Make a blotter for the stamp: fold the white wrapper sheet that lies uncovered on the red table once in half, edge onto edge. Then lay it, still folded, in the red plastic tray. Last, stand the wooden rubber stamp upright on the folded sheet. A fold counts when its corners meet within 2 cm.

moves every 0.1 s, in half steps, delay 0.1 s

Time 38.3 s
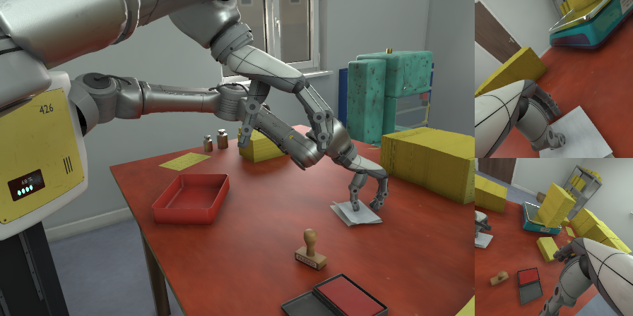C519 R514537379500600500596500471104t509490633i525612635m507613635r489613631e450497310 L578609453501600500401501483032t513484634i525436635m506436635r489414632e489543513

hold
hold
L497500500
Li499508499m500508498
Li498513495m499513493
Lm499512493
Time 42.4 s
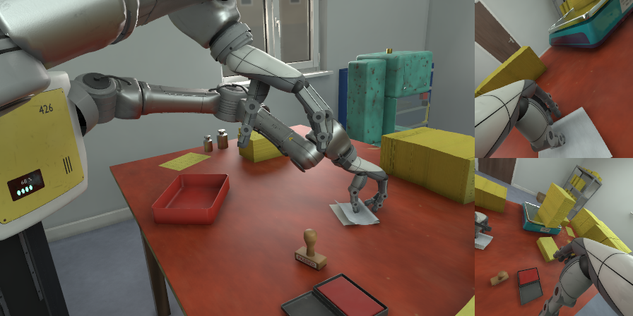C519 R514537379500600500596500471104t509490633i525612635m507613635r489613631e450497310 L578610453502600500401502484022t513483634i525440634m506450622r489414632e489544513

Li500499501
Lm500497504
Lm500497503
Lm500497503
Lm500497503
Lm501498503
Lm501498503
hold
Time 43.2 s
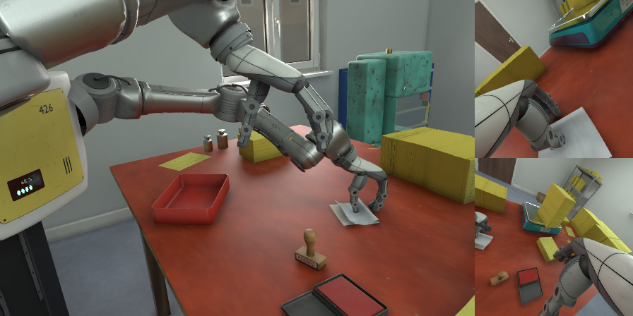C519 R514537379500600500596500471104t509490633i525612635m507613635r489613631e450497310 L578610453502600500401502484030t513484634i525437635m507438634r489414632e489544513

Lm500499501
L496500499
L491500498
L489500498
L490500499
L493500499
hold
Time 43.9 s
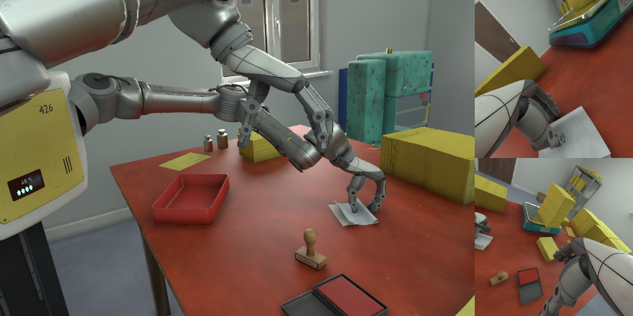C519 R514537379500600500596500471104t509490633i525612635m507613635r489613631e450497310 L577610453502600500401502484028t513482634i525437635m507437635r489414632e489544514

hold
Li499509497m499509495
Li498512495m499513493
Lm499511493
Li499506496m500506494
